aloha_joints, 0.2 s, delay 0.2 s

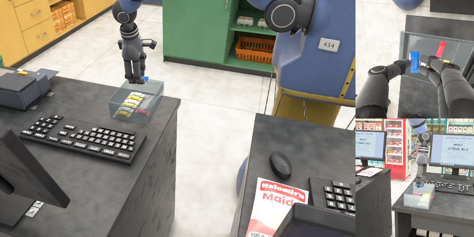R joints 2 129 -23 114 -69 34 102, 407 -716 127, -23 4 -97, 97 9 -23, 18, tips 0 -20 176, 15 19 178, -15 20 177. Torso joints 518. Camera 1312 -305 676, -77 -22 -60, -29 96 2
[0.041, 2.253, -0.406, 1.995, -1.204, 0.592, 1.784, 0.12, 0.000, -0.020, 0.176, 0.015, 0.019, 0.178, -0.015, 0.020, 0.177, 0.518]

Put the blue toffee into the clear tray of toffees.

[0.014, 2.266, -0.370, 2.033, -1.186, 0.625, 1.910, 0.02, 0.000, -0.014, 0.174, 0.015, 0.015, 0.176, -0.015, 0.016, 0.176, 0.518]
